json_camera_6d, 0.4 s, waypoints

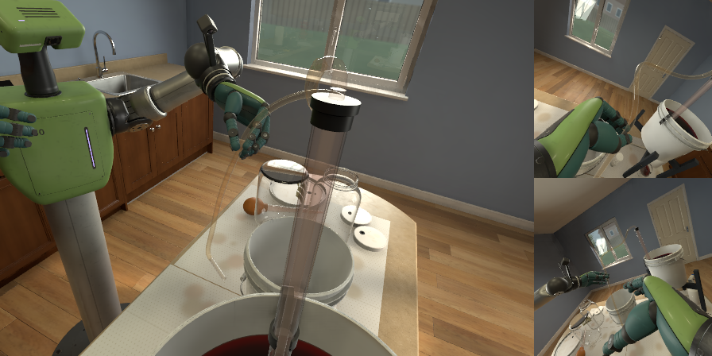R -366 -86 422, 55 4 83, 81 21 -55, 96, tips 15 -12 123, 21 106 124, 4 106 125, -13 107 122, -28 104 102. L -39 -56 492, -8 86 -50, -99 -13 -6, 3, tips 15 -36 126, 20 -54 126, 4 -53 127, -13 -48 122, -28 -48 110. Camera 689, 11 -85 -51
{"right": {"position": [-0.366, -0.086, 0.422], "rotation": [0.201, -0.976, -0.083, 0.809, 0.213, -0.548], "gripper": 0.096, "thumb": [0.015, -0.012, 0.123], "index": [0.021, 0.106, 0.124], "middle": [0.004, 0.106, 0.125], "ring": [-0.013, 0.107, 0.122], "little": [-0.028, 0.104, 0.102]}, "left": {"position": [-0.039, -0.056, 0.492], "rotation": [0.116, -0.487, -0.866, -0.990, -0.131, -0.060], "gripper": 0.003, "thumb": [0.015, -0.036, 0.126], "index": [0.020, -0.054, 0.126], "middle": [0.004, -0.053, 0.127], "ring": [-0.013, -0.048, 0.122], "little": [-0.028, -0.048, 0.110]}}

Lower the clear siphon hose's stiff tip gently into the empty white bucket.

{"right": {"position": [-0.366, -0.086, 0.422], "rotation": [0.202, -0.976, -0.082, 0.808, 0.213, -0.549], "gripper": 0.096, "thumb": [0.015, -0.012, 0.123], "index": [0.021, 0.106, 0.124], "middle": [0.004, 0.106, 0.125], "ring": [-0.013, 0.107, 0.122], "little": [-0.028, 0.104, 0.102]}, "left": {"position": [-0.020, -0.142, 0.464], "rotation": [0.113, -0.487, -0.866, -0.990, -0.130, -0.056], "gripper": 0.000, "thumb": [0.019, -0.074, 0.108], "index": [0.019, -0.032, 0.117], "middle": [0.005, -0.042, 0.121], "ring": [-0.011, -0.043, 0.120], "little": [-0.028, -0.048, 0.110]}}
